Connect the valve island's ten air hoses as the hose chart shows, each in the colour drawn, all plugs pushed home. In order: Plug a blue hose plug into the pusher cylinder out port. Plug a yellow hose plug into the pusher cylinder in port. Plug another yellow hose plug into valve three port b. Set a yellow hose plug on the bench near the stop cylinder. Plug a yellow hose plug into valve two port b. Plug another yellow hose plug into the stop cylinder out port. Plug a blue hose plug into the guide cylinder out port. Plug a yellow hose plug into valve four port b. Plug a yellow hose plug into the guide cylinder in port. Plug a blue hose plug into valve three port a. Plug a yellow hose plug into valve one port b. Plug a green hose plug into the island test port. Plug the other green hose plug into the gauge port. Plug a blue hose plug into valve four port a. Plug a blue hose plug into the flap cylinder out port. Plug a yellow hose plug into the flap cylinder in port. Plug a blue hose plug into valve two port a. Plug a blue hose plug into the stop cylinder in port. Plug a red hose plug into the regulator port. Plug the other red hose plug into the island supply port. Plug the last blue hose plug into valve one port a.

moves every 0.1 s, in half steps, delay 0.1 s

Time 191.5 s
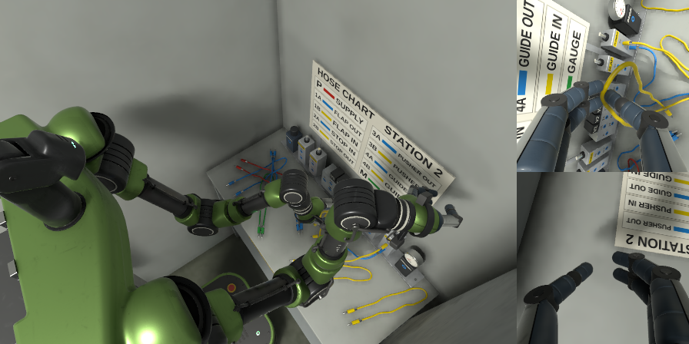C558 R575667327568557545435521573024t500479645i512520647m488520647e505722303 L533745358577562516450574455000t500510646i512492648m488494648e426743358

L497442490510504485500
L499456492507504489500
L499468494505502493500
L498482496
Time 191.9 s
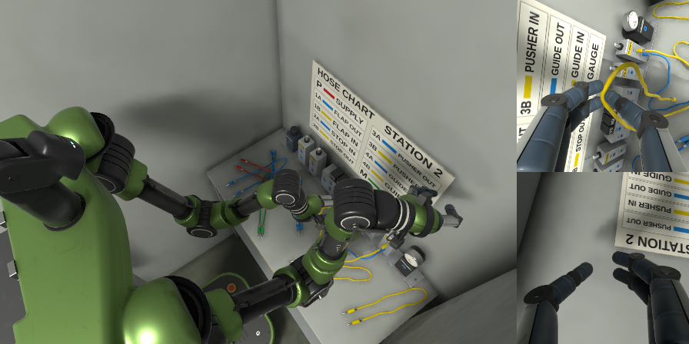C558 R575667327568557545435521573024t500479645i512520647m488520647e505722303 L532735357582554517455580461000t500510646i512492648m488494648e426743357

L498492498502500498500
hold
L496498500
hold
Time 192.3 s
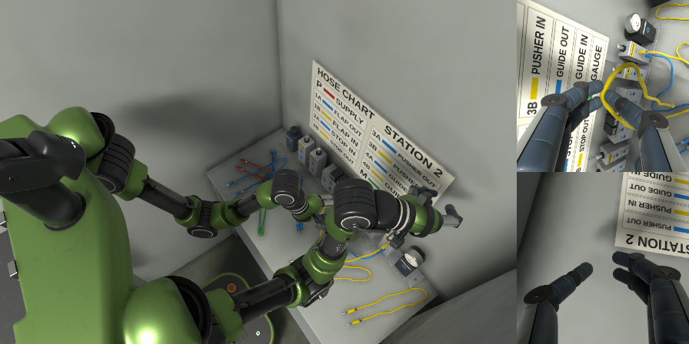C558 R575667327568557545435521573024t500479645i512520647m488520647e505722303 L533734356583553518456581461000t500510646i512492648m488494648e426743356

hold
hold
hold
hold
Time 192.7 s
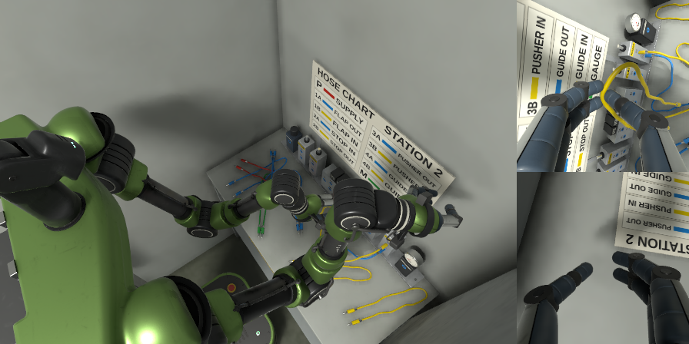C558 R575667327568557545435521573024t500479645i512520647m488520647e505722303 L533734356583553518456581461000t500510646i512492648m488494648e426743356

hold
hold
hold
hold
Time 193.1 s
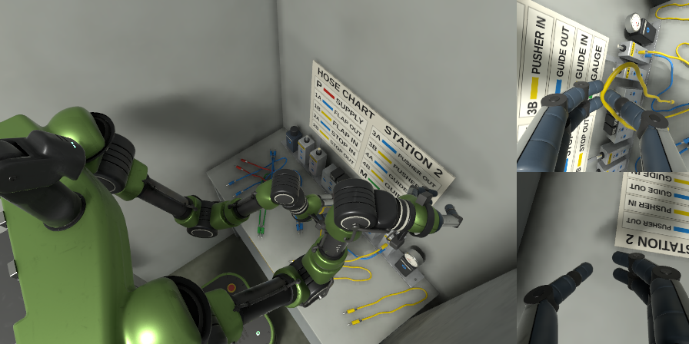C558 R575667327568557545435521573024t500479645i512520647m488520647e505722303 L533734356583553518456581461000t500510646i512492648m488494648e426743356

hold
hold
hold
hold
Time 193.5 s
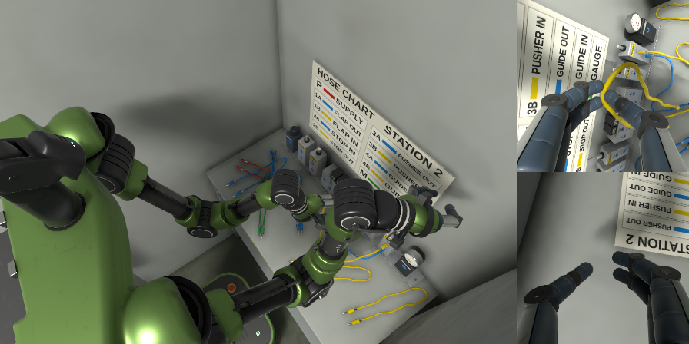C558 R575667327568557545435521573024t500479645i512520647m488520647e505722303 L533734356583553518456581461000t500510646i512492648m488494648e426743356

hold
hold
hold
hold
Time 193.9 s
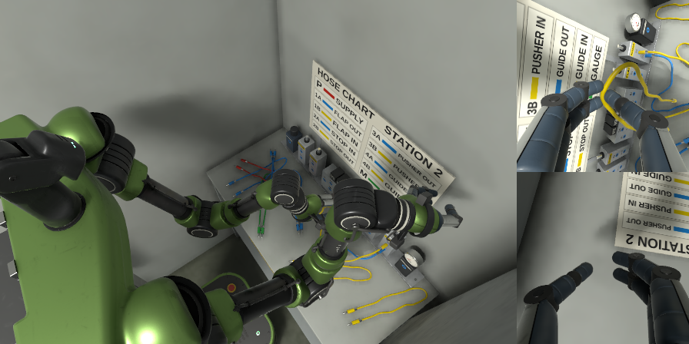C558 R575667327568557545435521573024t500479645i512520647m488520647e505722303 L533734356583553518456581461000t500510646i512492648m488494648e426743356

hold
hold
hold
hold
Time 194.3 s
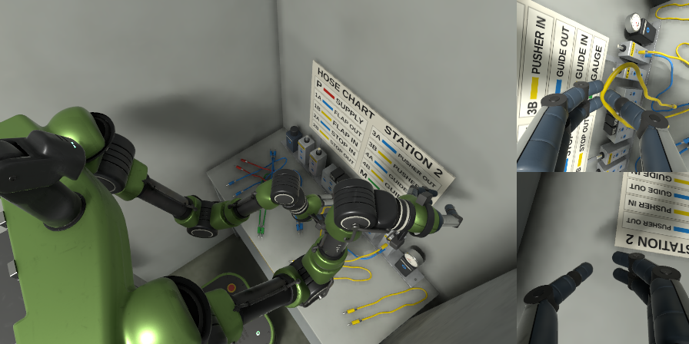C558 R575667327568557545435521573024t500479645i512520647m488520647e505722303 L533734356583553518456581461000t500510646i512492648m488494648e426743356

hold
hold
hold
hold
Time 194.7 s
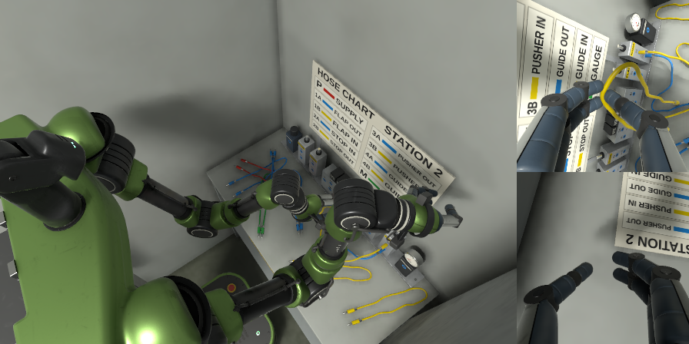C558 R575667327568557545435521573024t500479645i512520647m488520647e505722303 L533734356583553518456581461000t500510646i512492648m488494648e426743356

hold
hold
hold
hold
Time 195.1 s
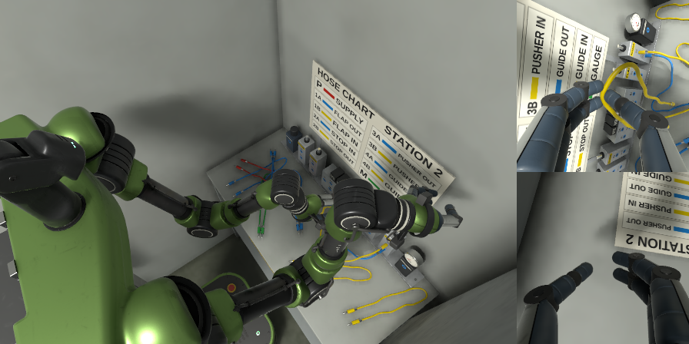C558 R575667327568557545435521573024t500479645i512520647m488520647e505722303 L533734356583553518456581461000t500510646i512492648m488494648e426743356

hold
hold
hold
hold
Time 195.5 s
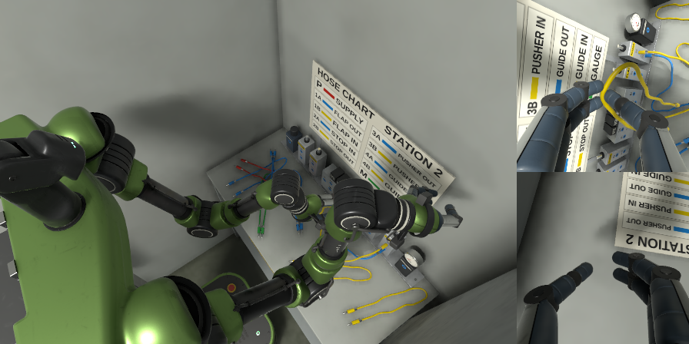C558 R575667327568557545435521573024t500479645i512520647m488520647e505722303 L533734356583553518456581461000t500510646i512492648m488494648e426743356

hold
hold
hold
hold
